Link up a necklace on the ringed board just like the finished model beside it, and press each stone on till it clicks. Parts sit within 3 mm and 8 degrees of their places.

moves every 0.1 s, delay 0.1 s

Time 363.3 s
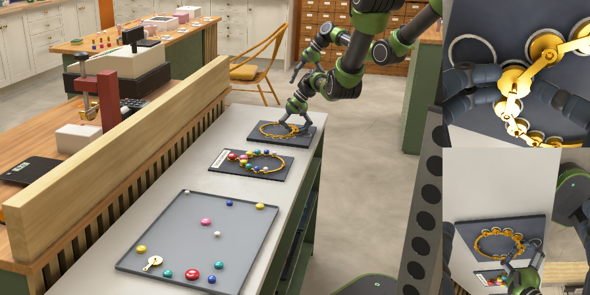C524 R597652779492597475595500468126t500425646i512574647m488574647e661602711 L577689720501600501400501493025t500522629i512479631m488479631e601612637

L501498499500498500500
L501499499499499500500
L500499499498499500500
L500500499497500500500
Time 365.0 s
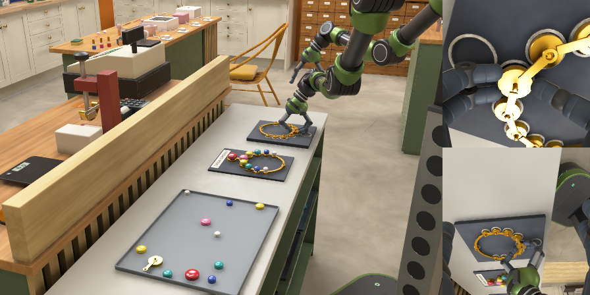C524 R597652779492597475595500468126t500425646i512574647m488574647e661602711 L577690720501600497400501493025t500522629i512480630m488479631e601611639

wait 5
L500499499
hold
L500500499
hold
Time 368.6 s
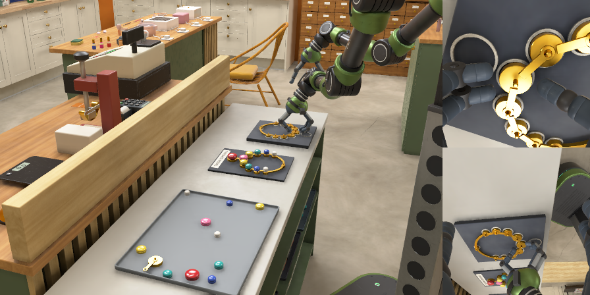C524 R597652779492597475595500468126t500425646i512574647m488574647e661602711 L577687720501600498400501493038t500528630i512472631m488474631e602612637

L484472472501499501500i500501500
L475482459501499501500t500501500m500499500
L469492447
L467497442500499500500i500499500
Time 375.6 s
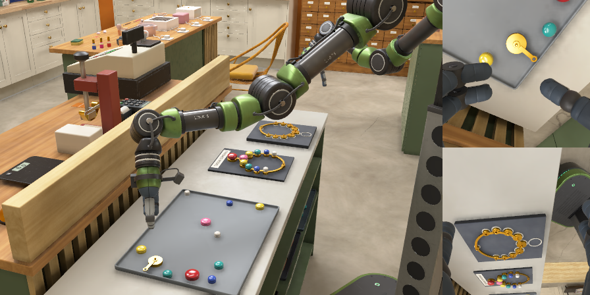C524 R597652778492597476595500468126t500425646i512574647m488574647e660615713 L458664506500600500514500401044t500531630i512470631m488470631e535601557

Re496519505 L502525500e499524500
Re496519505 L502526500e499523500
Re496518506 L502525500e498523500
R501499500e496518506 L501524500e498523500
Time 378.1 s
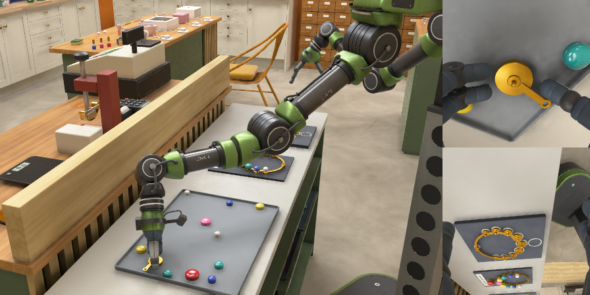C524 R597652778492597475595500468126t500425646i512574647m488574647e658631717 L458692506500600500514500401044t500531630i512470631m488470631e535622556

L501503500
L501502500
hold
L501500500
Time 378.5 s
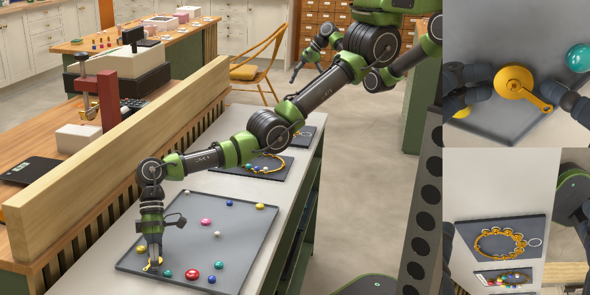C524 R597652778492597475595500468126t500425646i512574647m488574647e658631717 L458694506500600500515500401044t500531629i512470631m488470631e534622556

L502501500
Lt500501500
L502502500
L501499500
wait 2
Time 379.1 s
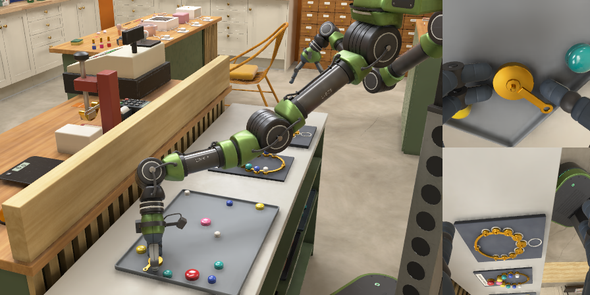C524 R597652778492597475595500468126t500425646i512574647m488574647e658631717 L458694506500600500515500401044t500531629i512470631m488470631e534621556

L502499500
Lt500501501
hold
hold
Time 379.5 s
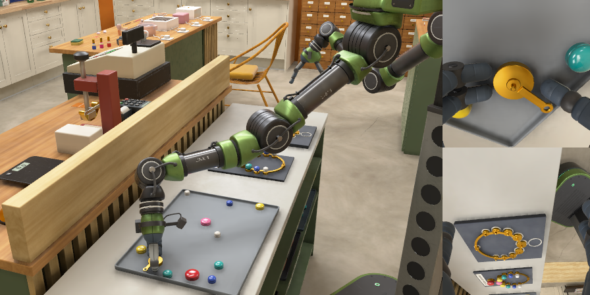C524 R597652778492597475595500468126t500425646i512574647m488574647e658631717 L458694506500600500514500401044t500532630i512470631m488470631e534622556

hold
L502500500t500495500i500505500m500505500
hold
Lt500495500i500505500m500505500
Lt500495500i500505500m500505500
Lt500495500i500505500m500505500
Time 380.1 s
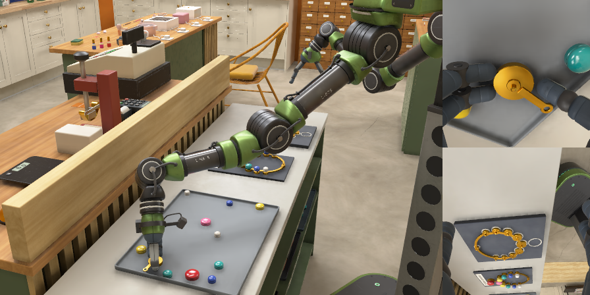C524 R597652778492597475595500468126t500425646i512574647m488574647e658631717 L459694506500600500515500401034t500527629i512475631m488475631e534622556

Lt500495500i500505500m500505500
Lt500499500i500501500m500501500
Lt500497498i500502498m500502498
Lt500494497i500504498m500504498
Lt500493497i500505498
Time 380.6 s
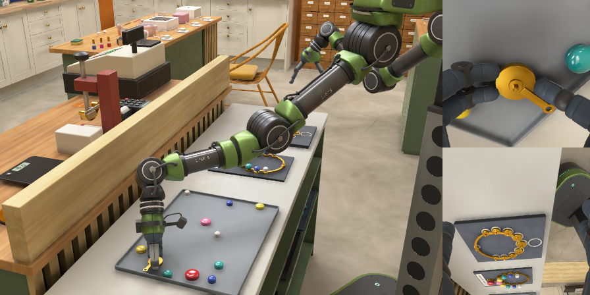C524 R597652778492597475595500468126t500425646i512574647m488574647e658631717 L458694506500600500515500401030t500524629i512477630m488477630e534622556

Lm500505498
Li500505498
hold
hold
hold
L501500500
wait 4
R501500500e500497499 L502497500e500497501
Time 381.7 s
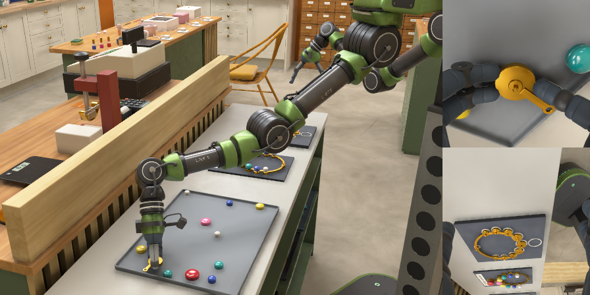C524 R597652778492597475595500468126t500425646i512574647m488574647e658631717 L458694506500600500515500401030t500524629i512477630m488477630e534622556

Re501494498 L502492500e500492501
Re501490497 L502486500e500486501
Re502487496 L501480500e499480501
Re502484495 L502477500e499477501
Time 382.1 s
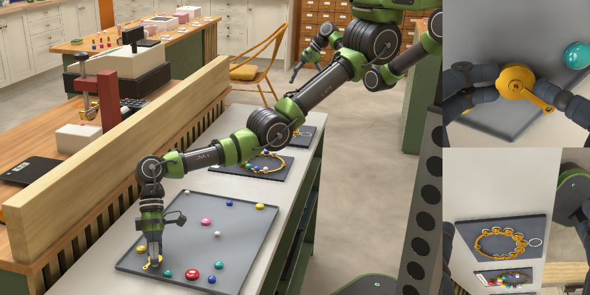C524 R597652778492597475595500468126t500425646i512574647m488574647e658629716 L458690506500600500514500401030t500524629i512477630m488477630e534618556

Re502483495 L502476500e499475501
Re502483495 L502476500e499475501
Re502484496 L501478500e499477500
Re501486497 L501481500e498481500
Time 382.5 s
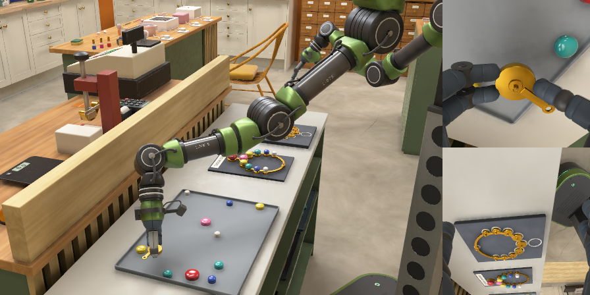C524 R597652778492597475595500468126t500425646i512574647m488574647e659623715 L459683506500600500515500401030t500524629i512477630m488477630e534610556

R502499499e501489498 L501486500e499485501
Re500493499 L502491500e499491501
hold
hold
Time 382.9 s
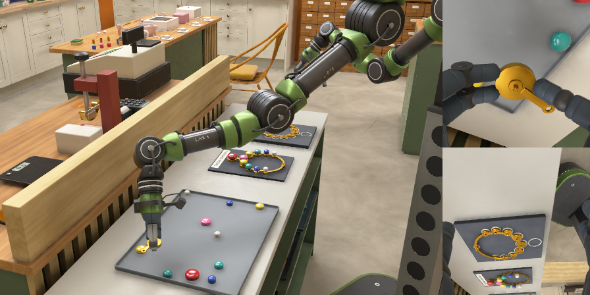C524 R597652778492597475595500468126t500425646i512574647m488574647e660620714 L458679506500600500514500401030t500524629i512477630m488477630e534607556

R501499500
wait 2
L502498501
L503498503500501500500
L506499507500502500500
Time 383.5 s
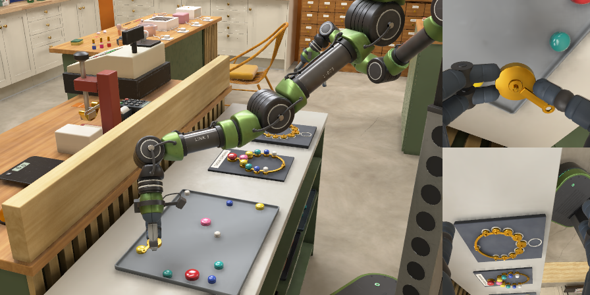C524 R597652778492597475595500468126t500425646i512574647m488574647e660620714 L459679506500600500514500401030t500524629i512477630m488477630e535608557

L510499512500504500500
L515500520500507500500
L521499528500510500500
L526500536500512500500
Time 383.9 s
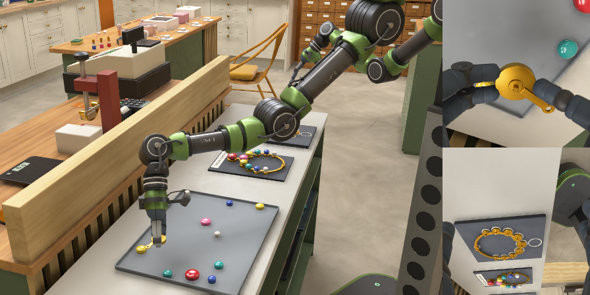C524 R597652778492597475595500468126t500425646i512574647m488574647e660620714 L462679512500600500507500400030t500524629i512477630m488477630e542618561

L531500541500514500500
L533501545500516500500
L533500546500517500500
L533499547500517500500
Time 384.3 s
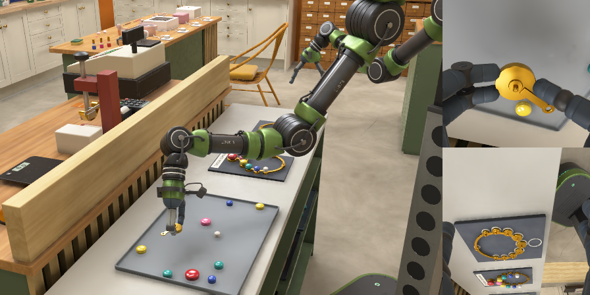C524 R597652778492597475595500468126t500425646i512574647m488574647e660620714 L473680527500600499489499401030t500524629i512477630m488477630e557633571

L534499547500517500500
L534500547501517500500
L534500547501516500500
L534500547501516500500
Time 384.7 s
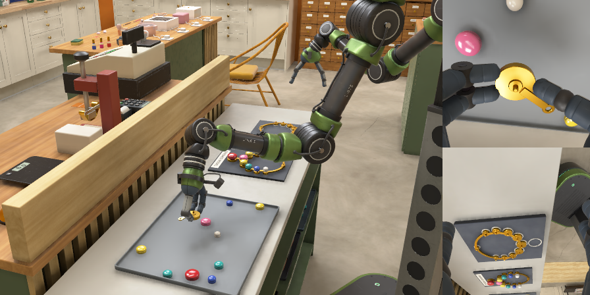C524 R597652778492597475595500468126t500425646i512574647m488574647e660620714 L485680546499600500467499406030t500524629i512477630m488477630e573641579

L534500547500516499500
L533500548500517499500
L532499548500517499500
L532499549501517500500
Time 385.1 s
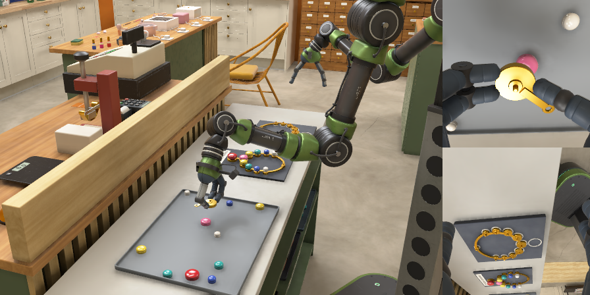C524 R597652778492597475595500468126t500425646i512574647m488574647e660620714 L497680562500600499448499414030t500524629i512477630m488477630e587646585

L533499548501516500500
L534500548501516500500t500495498i500504499m500504499
L534501548501516500500t500497499i500503500m500503500
L500499498500499500500t500498503i500503502m500503502
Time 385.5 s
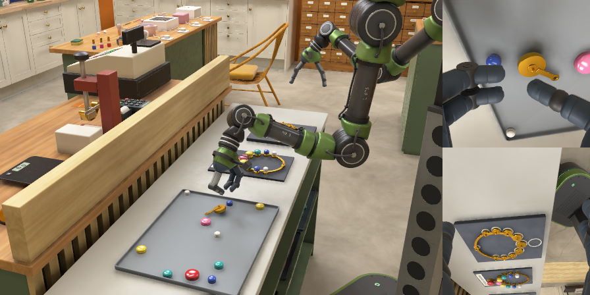C524 R597652778492597475595500468126t500425646i512574647m488574647e660620714 L507680577499600499435499424018t500518626i512482629m488482629e602648587

L488499481i500503502
Lt500499503i500503502m500503502
Lt500496501i500505501m500504501
L500499498500500500500t500495500i500505500m500505500
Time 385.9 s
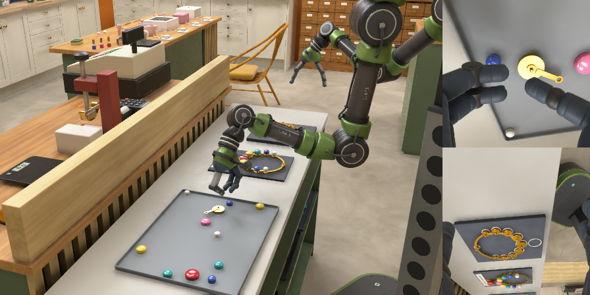C524 R597652778492597475595500468126t500425646i512574647m488574647e660620714 L503680573500600499439499421011t500515630i512487631m488486631e598647587

Lt500495500i500506500m500505500
Lt500495500i500506500m500506500
Lt500495500i500505500m500505500
Lt500498502i500502501m500502501
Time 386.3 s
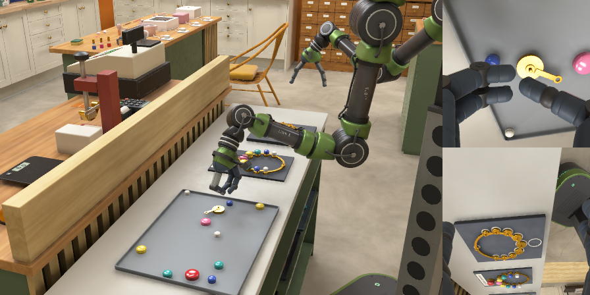C524 R597652778492597475595500468126t500425646i512574647m488574647e660620714 L503679573499600499439499421001t500510630i512492631m488492631e598647587

Lt500510510i500488510m500488510
Lt500538519i500462518m500462518
Lt500557516i500447517m500447517
Lt500553507i500451508m500451508
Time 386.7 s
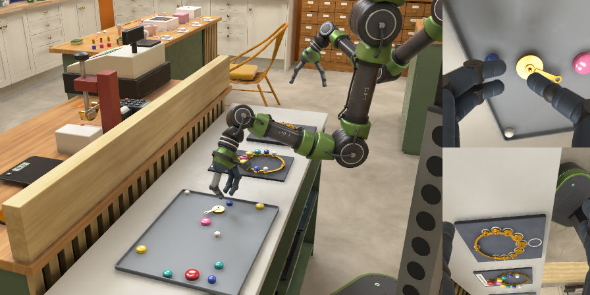C524 R597652778492597475595500468126t500425646i512574647m488574647e660620714 L503680573499600499439499421059t500539648i512463649m488462649e598647587

Li500466499m500467499
Lt500515496i500482496m500483496
Lt500507498i500489497m500490497
hold
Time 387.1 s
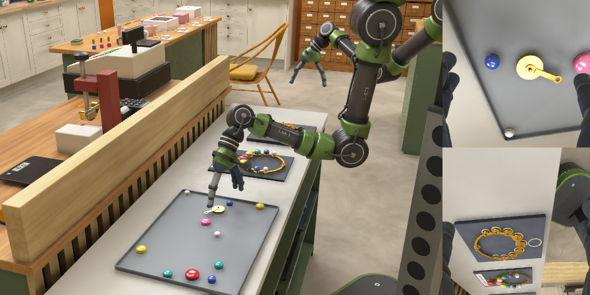C524 R597652778492597475595500468126t500425646i512574647m488574647e660620714 L503680573499600499439499421126t500573646i512429648m488429648e598647587

Lt500496499i500503499m500503499
L501500499500499500500t500496500i500504500m500504500
L500500499500498500500t500489500i500511500m500511500
L499500499500495500500t500491500m500507500
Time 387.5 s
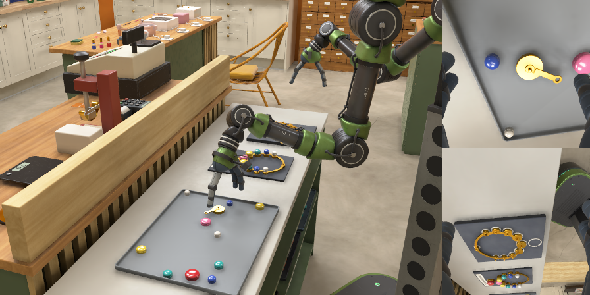C524 R597652778492597475595500468126t500425646i512574647m488574647e660620714 L503680573500600499440499420120t500569646i512432647m488433647e598647587

L498500498500492500500t500495501i500503501m500503501
L498501498500488500500t500500499i500500499m500500499
L497501497500485500500t500494499i500507499m500508499
L497501497500483500500t500491499i500509499
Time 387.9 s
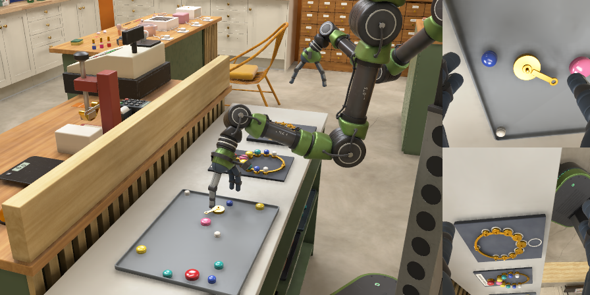C524 R597652778492597475595500468126t500425646i512574647m488574647e660620714 L502680572500600499450499413108t500563646i512438647m488438647e595647587

L496501496501482500500t500489500i500511500m500511500
L496501496501482500500t500488500i500512500m500512500
L496502496500482500500t500488500i500512500m500512500
L496502496500482500500t500489500i500511500m500512500
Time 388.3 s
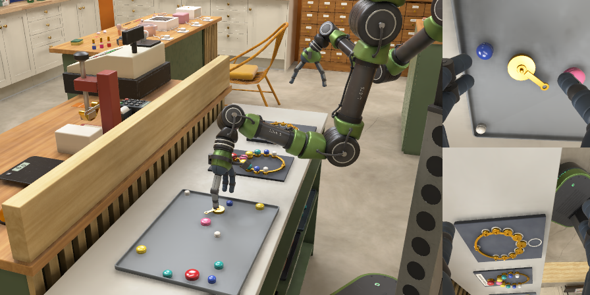C524 R597652778492597475595500468126t500425646i512574647m488574647e660620714 L501681571500600500473500404076t500547646i512454647m488454647e590646587

L497502497500482500500t500488500i500512500m500512500
L497501497500483500500t500488500i500512500m500512500
L497501497500484500500t500488500i500512500m500511500
L498501497500487500500t500495499i500504499m500504499
